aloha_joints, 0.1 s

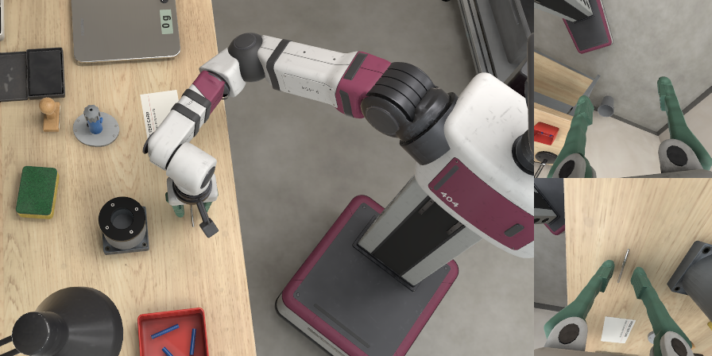R joints 1 65 96 -115 94 -40, 334 -417 27, 0 0 -100, 72 -70 0, 29. L joints 3 130 127 -54 69 -150, 271 287 262, 0 0 -100, 0 100 0, 100. Torso joints 814. Camera 675 -157 1354, -34 -13 -93, -60 79 11
[0.049, 2.278, 2.218, -0.948, 1.209, -2.615, 1.00, 0.025, 1.136, 1.679, -2.003, 1.641, -0.692, 0.29, 0.814]

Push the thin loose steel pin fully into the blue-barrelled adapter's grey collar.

[0.049, 2.277, 2.218, -0.948, 1.209, -2.615, 1.00, 0.018, 1.112, 1.666, -2.029, 1.630, -0.707, 0.14, 0.814]
